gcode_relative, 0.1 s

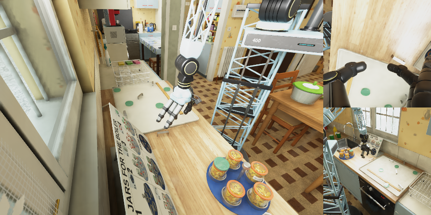R 514 -316 113, -2 -1 -100, 90 -44 -2, 53, tips 0 -39 162, 30 125 157, 0 37 164, -30 124 157. Camera 1113 -154 589, -75 -34 -57, -43 90 2

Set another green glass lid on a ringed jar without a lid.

G91 G1 X-16.7 Y-21.0 Z-3.6 A0.0 B-0.2 C-1.7 S53.4
